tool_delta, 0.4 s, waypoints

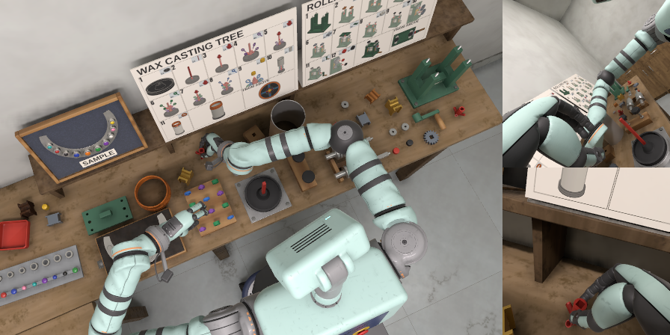R -153 1304 439, -52 85 -13, -24 0 97, 6, tips 13 27 105, 13 55 106, 6 36 62. L -129 1083 191, 39 86 32, -59 50 -63, 24, tips 13 -21 104, 18 -57 105, 4 -58 105. Base. Camera 1337, 0 96 28, 100 0 0

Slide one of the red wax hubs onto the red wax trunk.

R501496496500499500494t501507498i501493498m500500497 L500500500t500500500i500500500m500500500 B500500500
